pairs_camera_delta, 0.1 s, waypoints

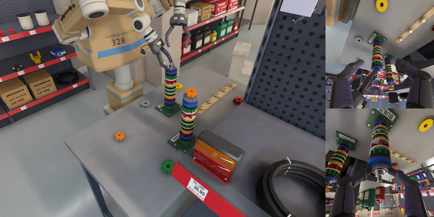R 36 -203 997, 55 72 42, 26 -63 73, 34, tips 0 -26 146, 0 26 147. L 76 -335 1089, -6 98 21, 99 7 -7, 74, tips 0 46 146, 0 -45 147. Base. Camera 754, 1 -76 -65

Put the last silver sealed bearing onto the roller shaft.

R: position x=+0 y=+0 z=+1 rotation rx=+0.0 ry=-0.1 rz=+0.0 grip=-7 thumb thumb_x=+0 thumb_y=+2 thumb_z=+0 index index_x=+0 index_y=-3 index_z=+0 | L: position x=+0 y=+0 z=+0 rotation rx=+0.1 ry=+0.1 rz=+0.2 grip=+1 thumb thumb_x=+0 thumb_y=+0 thumb_z=+0 index index_x=+0 index_y=-1 index_z=+0 | base forward=+1 left=+0 turn_left=+0.0
